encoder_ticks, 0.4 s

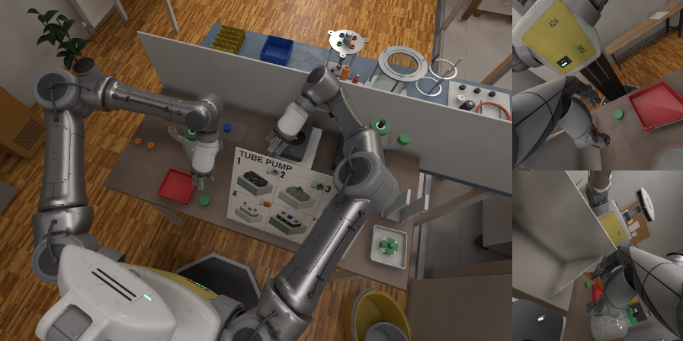R joints 105 42 -122 61 -5 107 26, 588 -108 195, -23 38 -89, -94 14 31, 56, tips 13 15 134, 25 86 135, 6 87 135, -11 43 71. L joints 100 51 -80 114 143 -83 -91, 441 78 148, 1 1 -100, 98 18 1, 66, tips 12 -10 134, 26 -92 135, 7 -92 135, -11 -43 71. Torso joints 654. Base. Camera 185 -205 931, 38 16 -91, 35 -94 -2
3238,2527,658,2739,1987,3262,2339,56,13,15,134,25,86,135,6,87,135,-11,43,71,3188,2627,1135,3350,3676,1104,1012,66,12,-10,134,26,-92,135,7,-92,135,-11,-43,71,654,0,0,2048

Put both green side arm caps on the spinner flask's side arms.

3241,2614,618,2733,1991,3271,2438,56,13,15,134,25,87,135,6,87,135,-11,43,71,3125,2627,1080,3474,3581,1230,1048,65,12,-10,134,26,-92,135,7,-92,135,-11,-43,71,657,0,0,2048
